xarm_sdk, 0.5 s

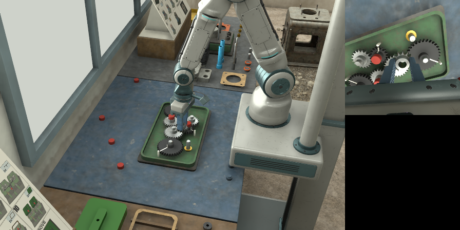R 367 84 94, 1 0 -100, 22 98 0, 28. Base. Camera 121 1267 1039, 19 -78 -60, -97 -24 1
arm.set_servo_cartesian([367.1, 83.5, 94.2, -180.0, 0.3, 167.3])
arm.set_gripper_position(218)
base.move(0.0, 0.0, 0.0)

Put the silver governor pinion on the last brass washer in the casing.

arm.set_servo_cartesian([335.5, 117.7, 81.7, -180.3, 0.0, 168.8])
arm.set_gripper_position(0)
